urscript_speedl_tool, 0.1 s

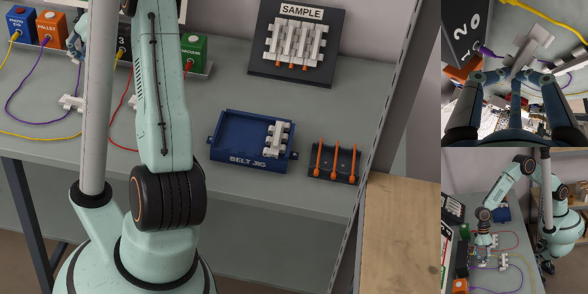R -327 959 1310, -41 89 20, -26 10 -96, 7, tips 0 -16 145, 6 7 143, -6 7 142. Base. Camera 1054, 3 70 71, 100 -4 0

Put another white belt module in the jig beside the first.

speedl(in_tool([-0.037, 0.006, -0.102, -0.08, 0.07, 0.09]), a=5)
rq_move(255)
set_thumb([0.000, 0.000, 0.000])
set_index([0.000, 0.000, 0.000])
set_middle([0.000, 0.000, 0.000])
set_base([0.000, 0.000, 0.00])
